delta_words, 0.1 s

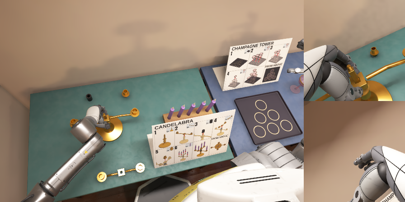R 596 565 495, -86 12 49, 44 -30 85, 104, tips 9 -10 133, 25 112 135, 7 113 135, -11 113 131. L -173 956 377, 25 96 9, 22 3 -98, 28, tips 15 -29 134, 25 -73 135, 6 -73 135, -11 -47 60. Base. Camera 1123, 6 89 45, 100 -7 0

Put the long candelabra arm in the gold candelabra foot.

R right 0 tipaway 0 L down 12 near 1 tipaway 0 close 15t499468488i498517495m500517494r500501501 B500500500
